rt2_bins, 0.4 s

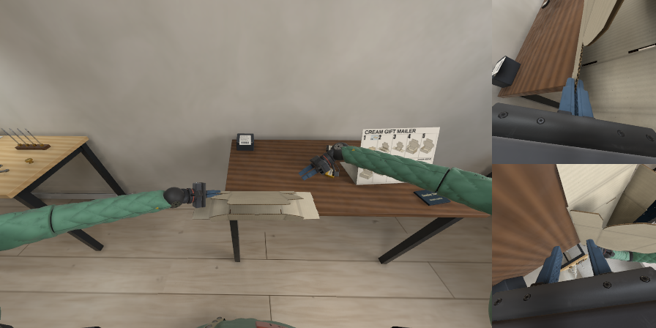R 732 -291 94, -21 79 -58, -94 1 34, 40. L 664 142 40, 45 -79 -42, -68 1 -74, 2. Base. Head 0 41. Camera 146 0 696, 75 0 -67, 0 -100 0

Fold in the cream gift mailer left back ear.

0 128 128 128 128 128 128 161 124 128 124 128 100 128 255 128 128 128 128 128
